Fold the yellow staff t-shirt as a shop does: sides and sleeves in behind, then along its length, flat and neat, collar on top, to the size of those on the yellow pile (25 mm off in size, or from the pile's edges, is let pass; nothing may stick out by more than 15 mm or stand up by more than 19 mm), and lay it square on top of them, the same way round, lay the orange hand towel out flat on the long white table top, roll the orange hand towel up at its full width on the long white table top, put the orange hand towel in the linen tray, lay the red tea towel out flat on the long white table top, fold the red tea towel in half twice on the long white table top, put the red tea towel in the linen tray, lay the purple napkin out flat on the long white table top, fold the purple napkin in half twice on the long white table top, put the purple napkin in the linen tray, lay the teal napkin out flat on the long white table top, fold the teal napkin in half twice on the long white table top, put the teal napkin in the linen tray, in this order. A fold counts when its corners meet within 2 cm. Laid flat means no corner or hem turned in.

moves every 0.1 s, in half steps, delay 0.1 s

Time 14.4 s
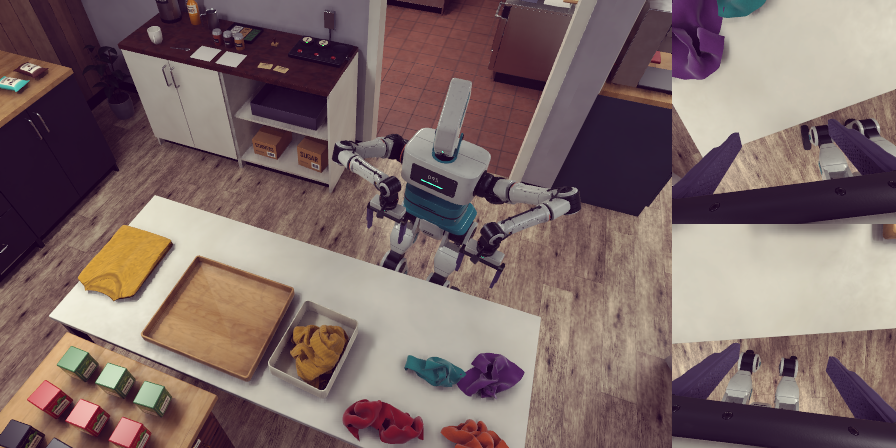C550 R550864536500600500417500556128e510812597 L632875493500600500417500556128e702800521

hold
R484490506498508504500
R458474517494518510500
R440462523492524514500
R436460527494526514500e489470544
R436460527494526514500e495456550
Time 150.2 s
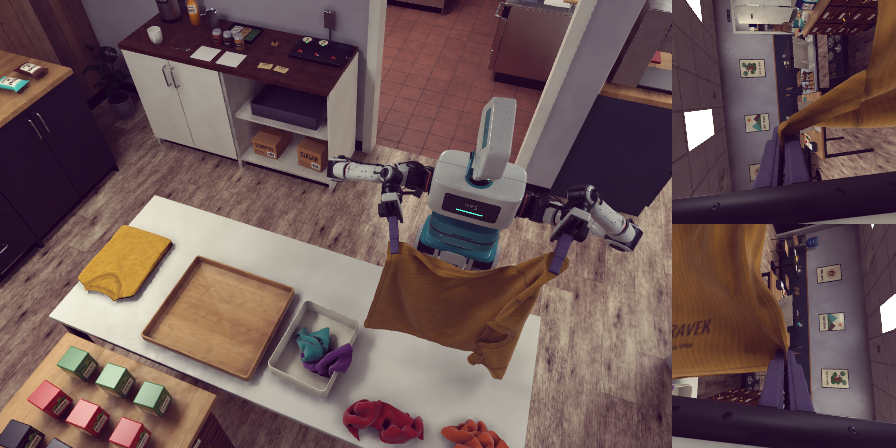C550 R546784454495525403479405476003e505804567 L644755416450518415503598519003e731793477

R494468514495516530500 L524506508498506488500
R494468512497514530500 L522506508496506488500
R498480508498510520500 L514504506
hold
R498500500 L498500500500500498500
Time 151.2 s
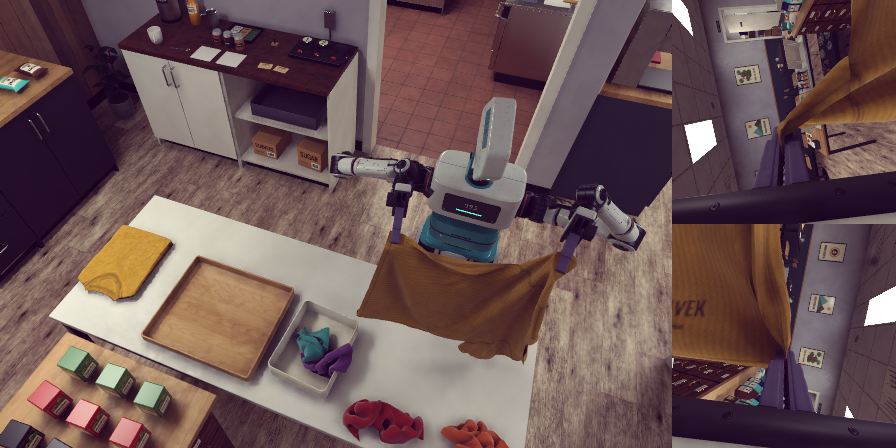C550 R545778457481520404497402480003e507798564 L648757418449520417512598517003e735795479

hold
hold
hold
hold
hold
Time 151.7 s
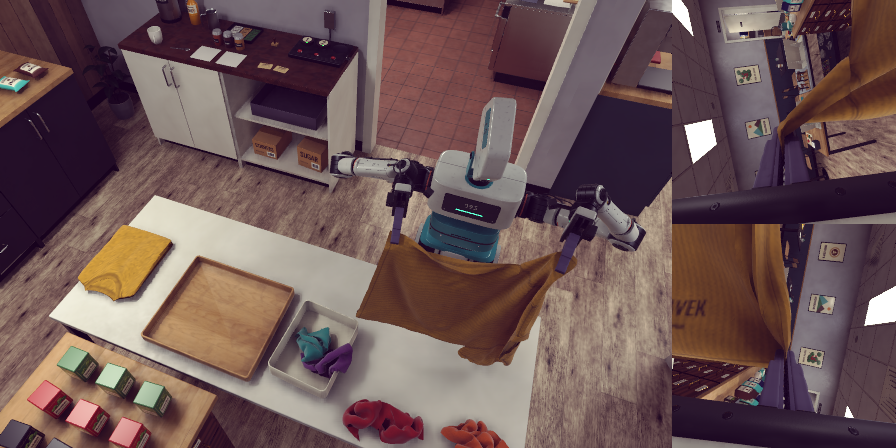C550 R545778457481520404496402480003e507798564 L648757418449520417512598517003e735795479

hold
hold
hold
hold
hold
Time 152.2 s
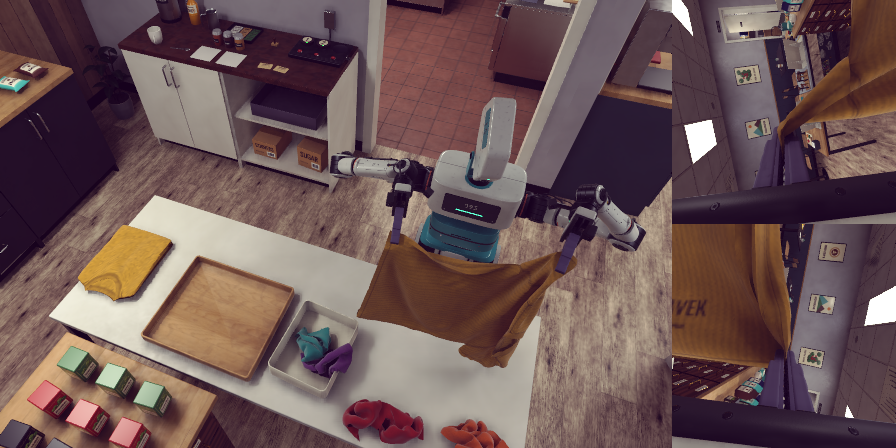C550 R545778457481520404496402480003e507798565 L648757418449520417511598517003e735795479

hold
hold
hold
hold
hold
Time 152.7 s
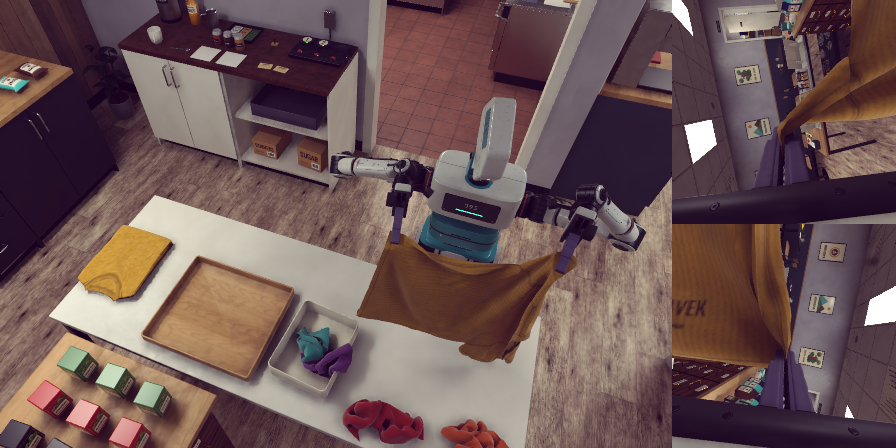C550 R545778457481520404496402480003e507798565 L648757418449520417511598517003e735795479

hold
hold
hold
hold
hold
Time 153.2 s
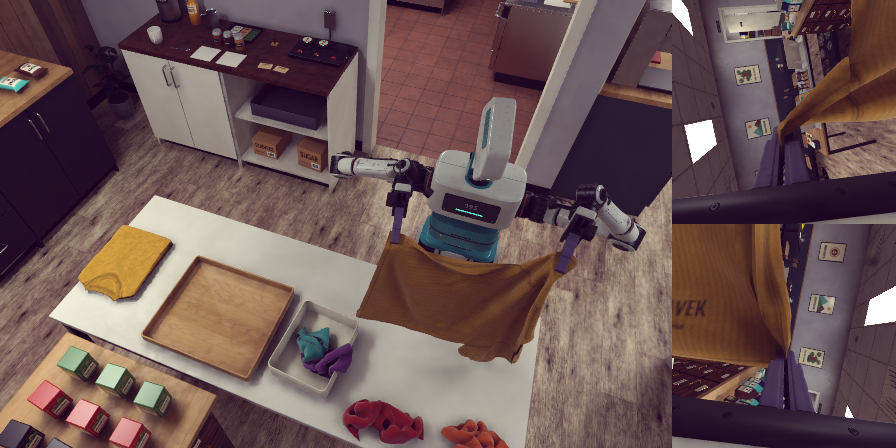C550 R545778457481520404496402480003e507798564 L648757418449520417511598517003e735795479

hold
hold
hold
hold
hold
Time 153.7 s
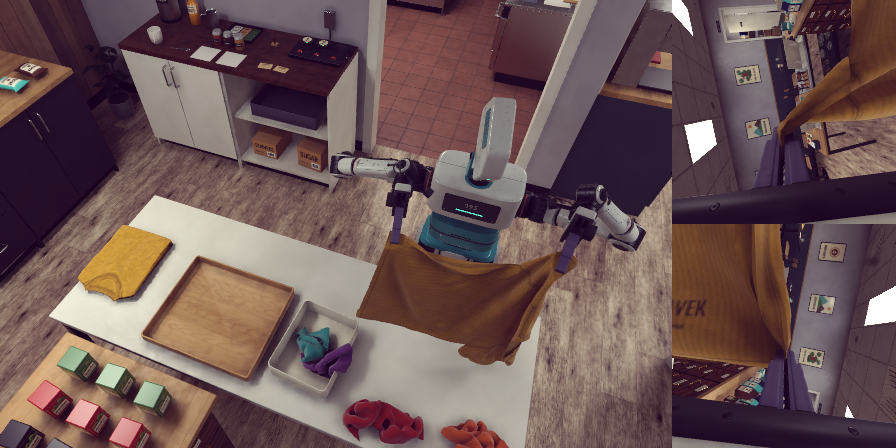C550 R545778457481520404496402480003e507798564 L648757418449520417512598517003e735795479

hold
hold
hold
hold
hold
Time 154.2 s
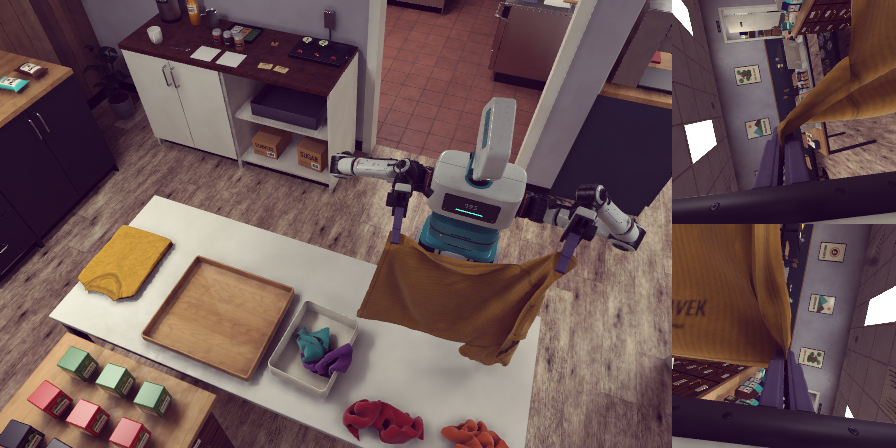C550 R545778457481520404496402480003e507798564 L648757418449520417512598517003e735795479

hold
hold
hold
hold
hold
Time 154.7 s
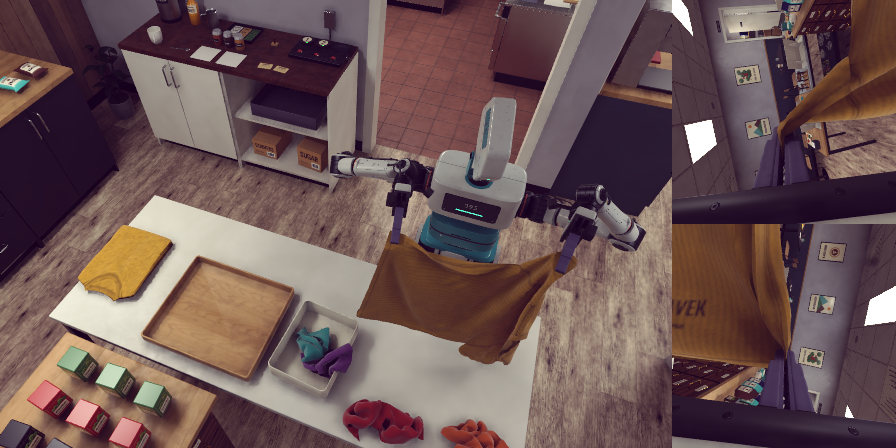C550 R545778457481520404496402480003e507798564 L648757418449520417511598517003e735795479

hold
hold
hold
hold
hold
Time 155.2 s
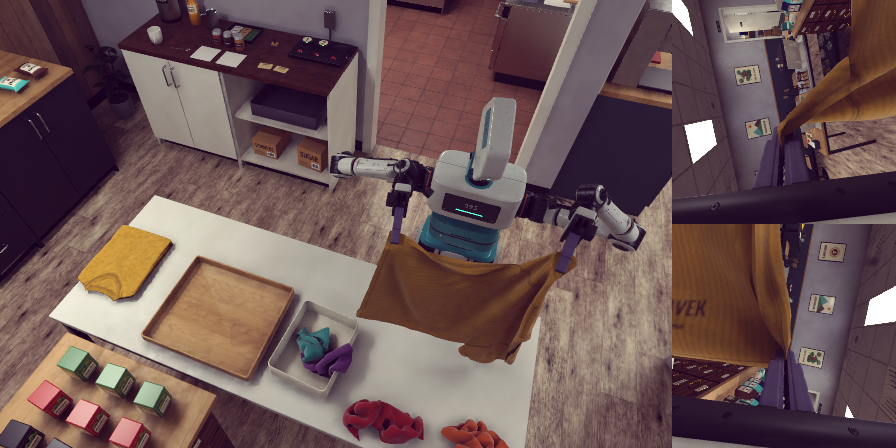C550 R545778457481520404496402480003e507798564 L648757418449520417511598517003e735795479

hold
hold
hold
hold
hold
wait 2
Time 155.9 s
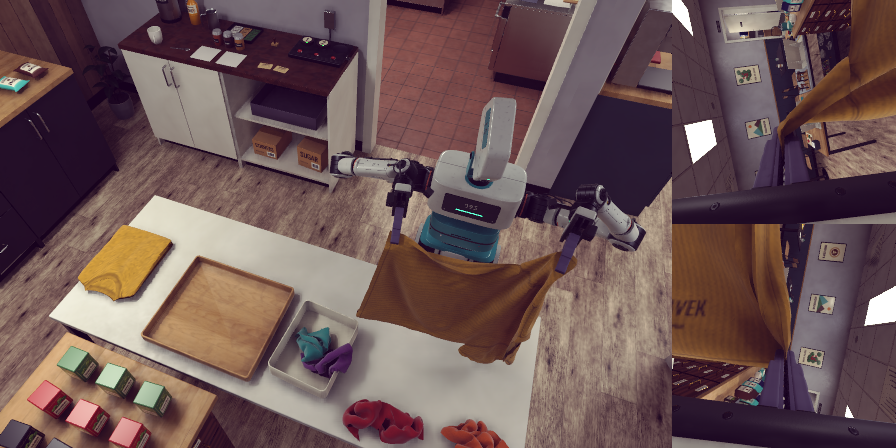C550 R545778457481520404496402480003e507798564 L648757418449520417512598517003e735795479

hold
hold
hold
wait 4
R492512488506504498500 L492502488506496498500
R484526478512508496500 L484504478512492494500
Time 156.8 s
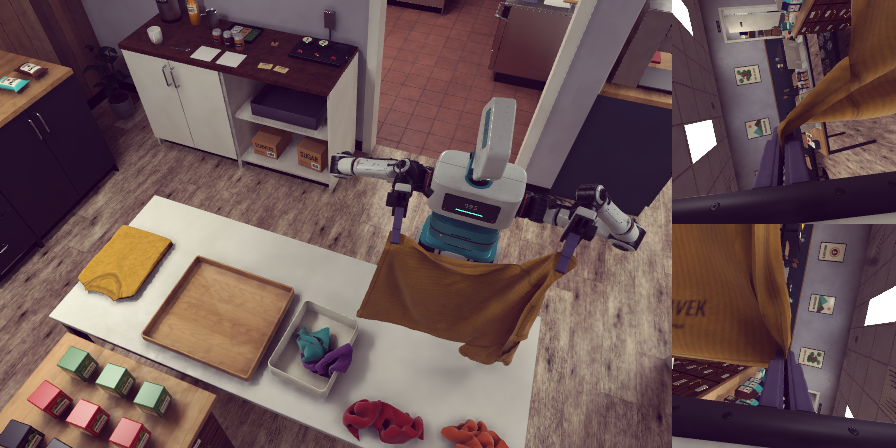C550 R545778457480521404496402480003e508798564 L648757418449521417512598517003e733794478

R478532472514508496500 L478506472514490494500
R478532472514508496500 L478506472512490494500
R480530474514510498500 L482502474512490494500
R482528474514510498500 L484502474512490494500e460468497
R480528474514510496500 L482504474512492494500
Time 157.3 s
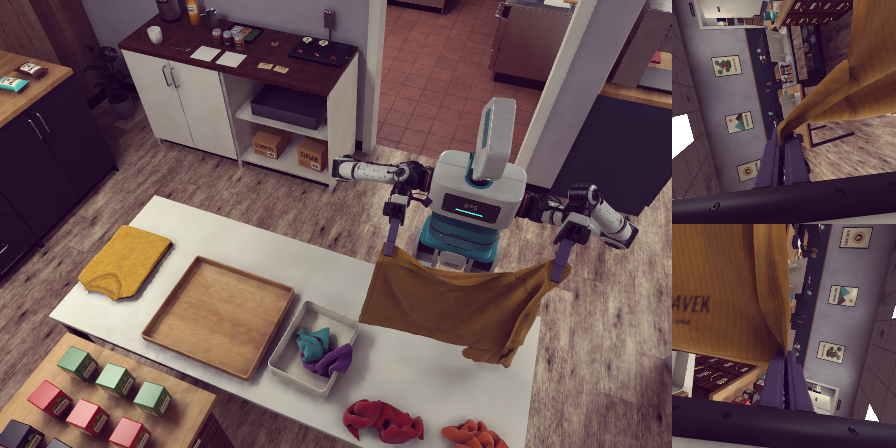C550 R539786449473534410490406467003e510796557 L642758410458535416515594531003e721786475

R480530476514508496500 L480506474512492494500
R480530476512508496500 L480506474512490494500
R482526476512508496500 L482502476512490494500
R490516486508506498500 L490500488
hold
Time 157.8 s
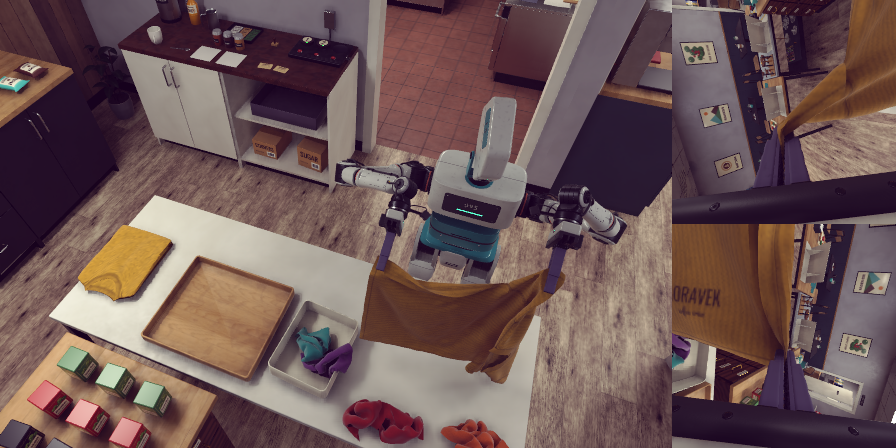C550 R534794443468546417483411457003e513795551 L637759404467547418518588543003e709780475

L502500500
hold
hold
hold
hold
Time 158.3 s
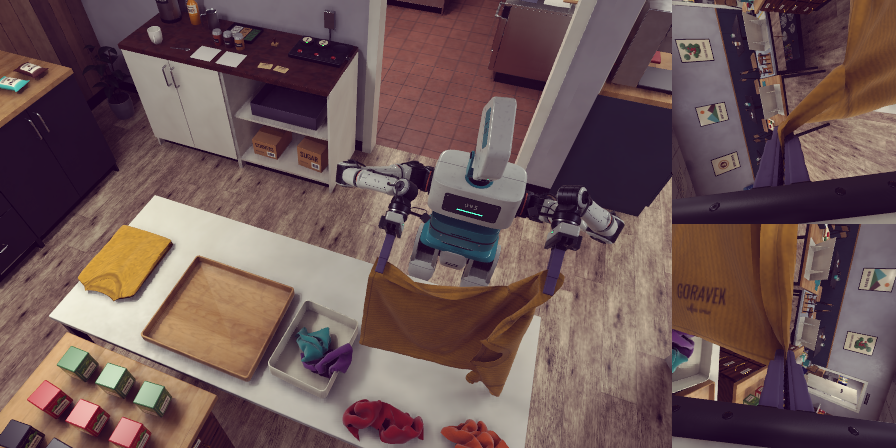C550 R534794443468546417483411457003e513795551 L637759404467546418518589543003e709780475

hold
hold
hold
hold
hold
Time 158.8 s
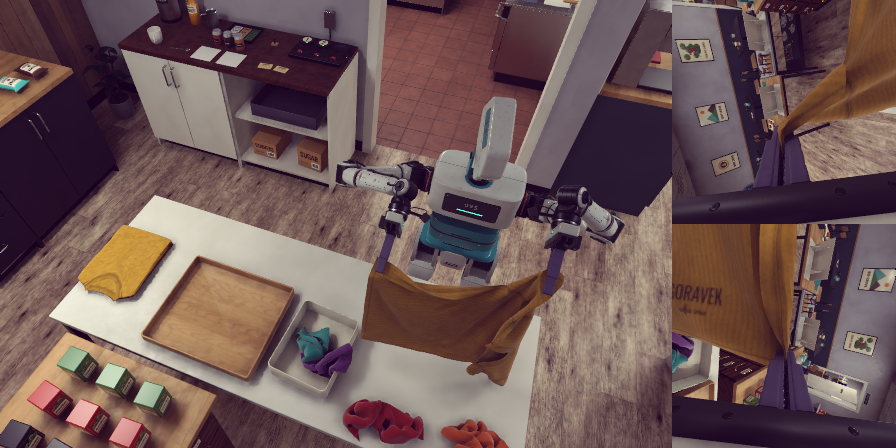C550 R534794443468546417483411457003e513795551 L637759404467546418518589543003e709780475

hold
hold
hold
hold
hold
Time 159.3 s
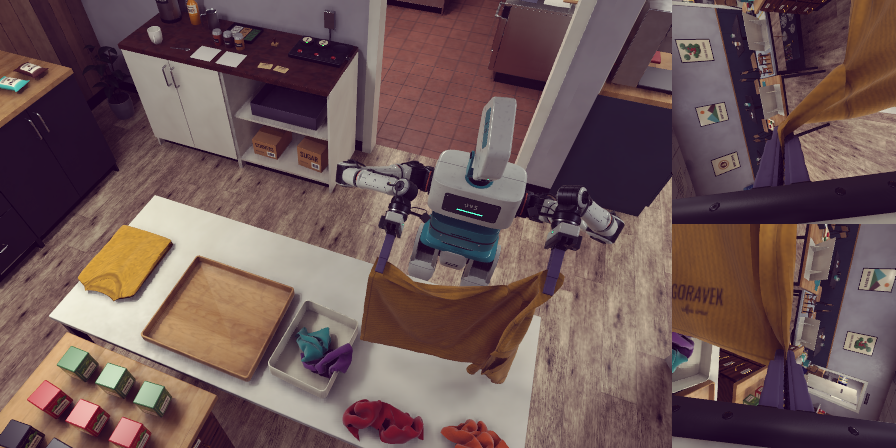C550 R534794443468546417483411457003e513795551 L637759404467546418518589543003e709780475

hold
hold
hold
hold
hold
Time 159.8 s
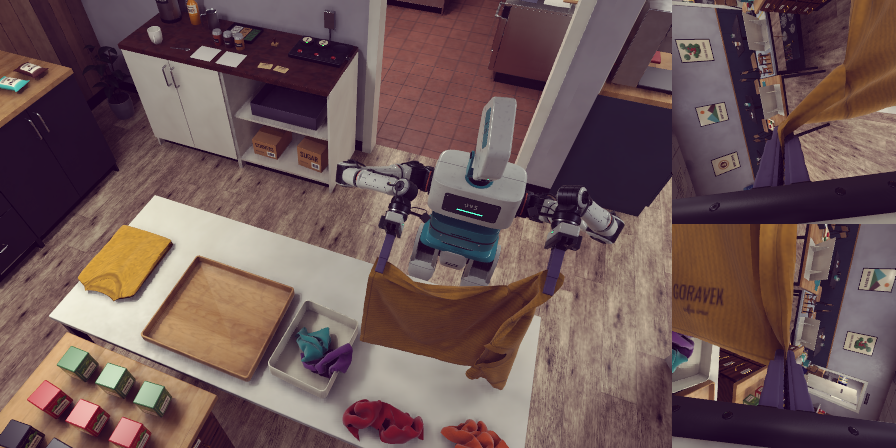C550 R534794443468546417483411457003e513795551 L637759404467546418518589543003e709780475

hold
hold
hold
hold
hold
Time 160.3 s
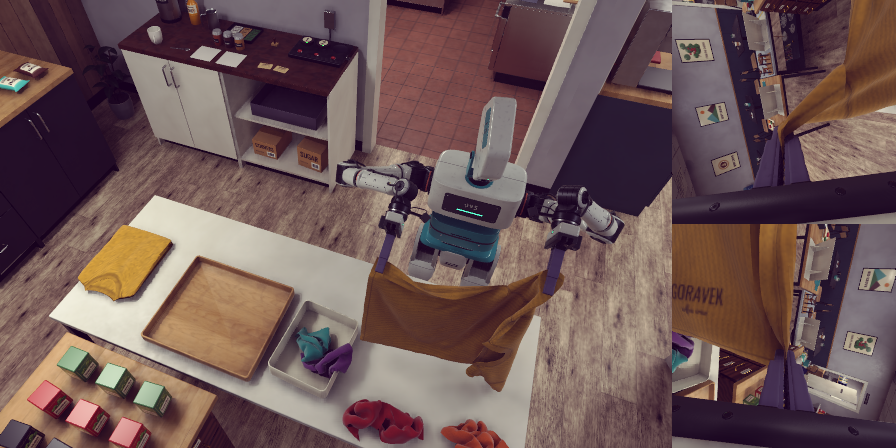C550 R534794443468546417483411457003e513795551 L637759404467546418518589543003e709780475

hold
hold
hold
hold
hold
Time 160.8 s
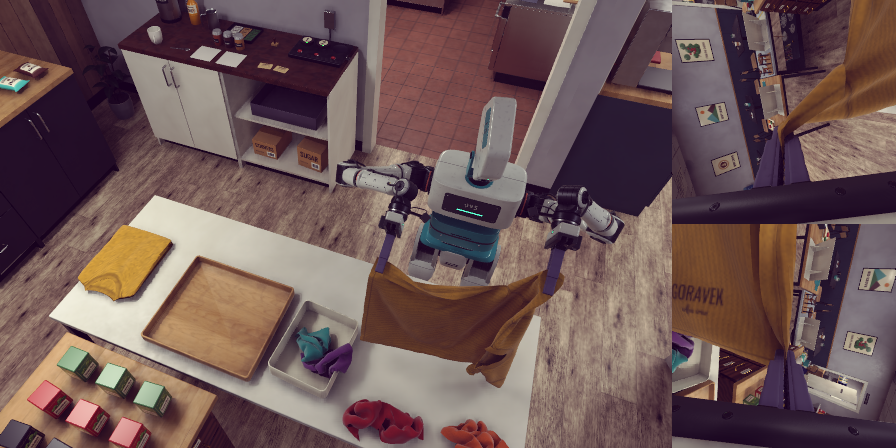C550 R534794443468546417483411457003e513795551 L637759404467546418518589543003e709780475

hold
hold
hold
hold
hold
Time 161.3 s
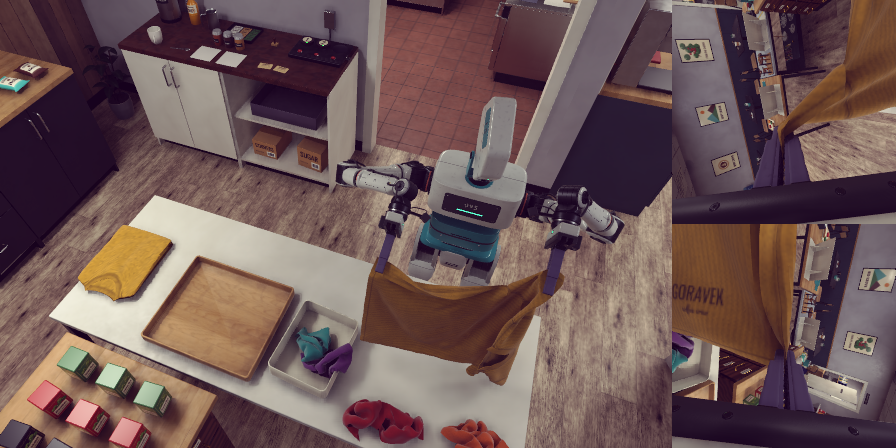C550 R534794443468546417483411457003e513795551 L637759404467546418518589543003e709780475

hold
hold
hold
hold
hold
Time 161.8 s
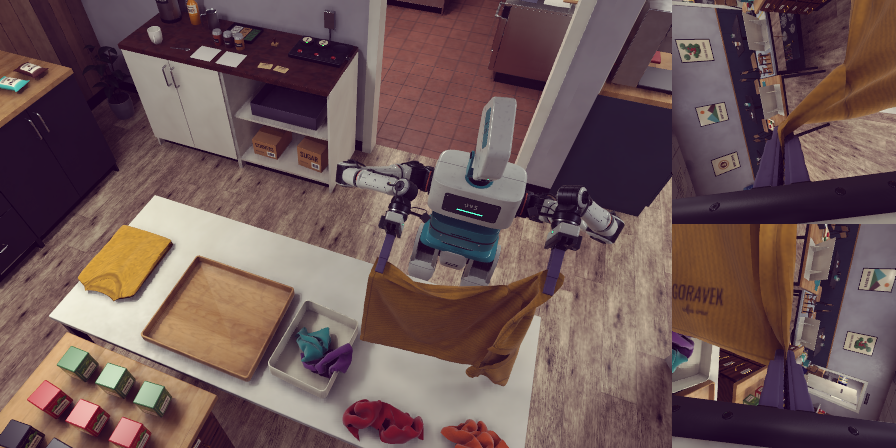C550 R534794443468546417483411457003e513795551 L637759404467546418518589543003e709780475

hold
hold
hold
hold
hold
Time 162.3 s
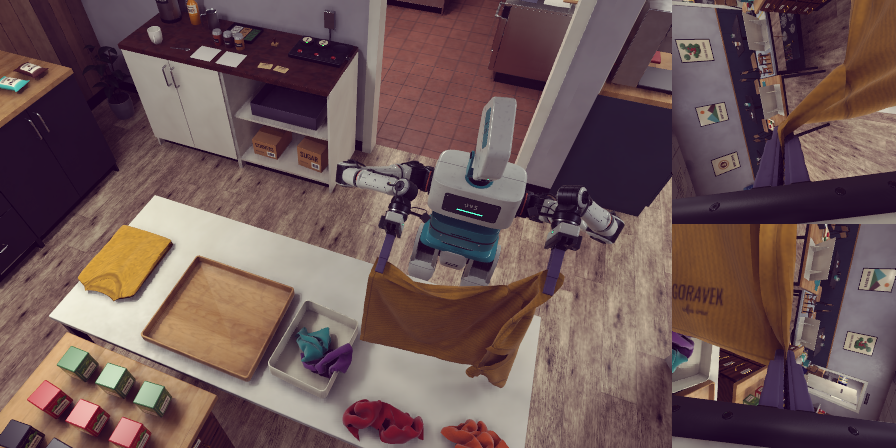C550 R534794443468546417483411457003e513795551 L637759404467546418518589543003e709780475

hold
hold
hold
hold
hold
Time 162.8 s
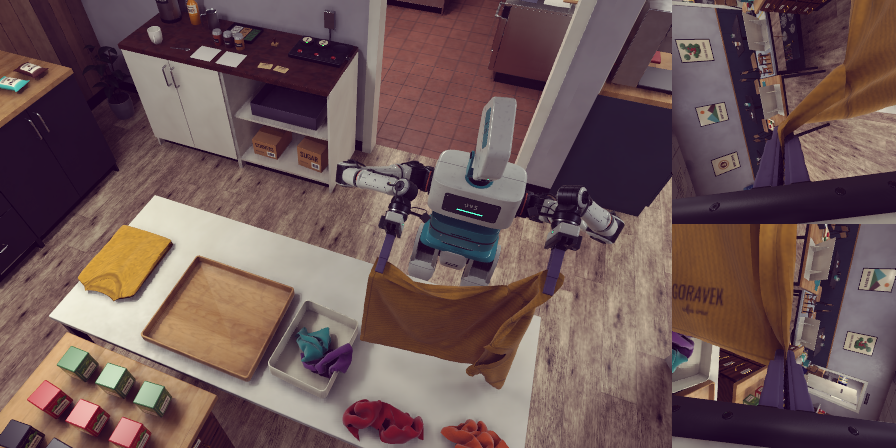C550 R534794443468546417483411457003e513795551 L637759404467546418518589543003e709780475

hold
hold
hold
hold
hold
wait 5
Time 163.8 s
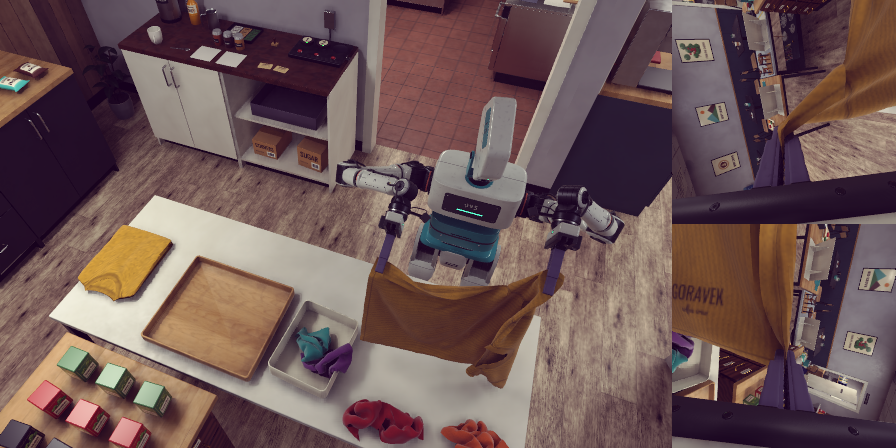C550 R534794443468546417483411457003e513795551 L637759404467546418518589543003e709780475

hold
hold
hold
hold
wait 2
R493502468498500502500 L493502470498500500500
